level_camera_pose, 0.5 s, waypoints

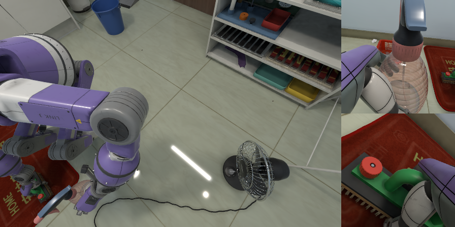R -907 992 -34, 0 100 6, -62 5 -78, 46, tips 16 11 124, 20 72 125, 4 72 125, -12 71 121. L -390 648 -36, -56 79 24, 37 -2 93, 81, tips 15 -1 124, 21 -96 125, 4 -97 125, -13 -91 122. Base. Camera 1013, -6 90 44, 100 6 0
R273748241500600506438505422046t500500500i500500500m500500500r500500500 L403662241444579524537498593081t500500500i500500500m500500500r500500500 B500500500

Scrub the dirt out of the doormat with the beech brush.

R264749252499600507438505421031t503545488i500476493m500490497r501493499 L403662241444579524537498593066t502456493i499530500m500515499r500503500 B500500501
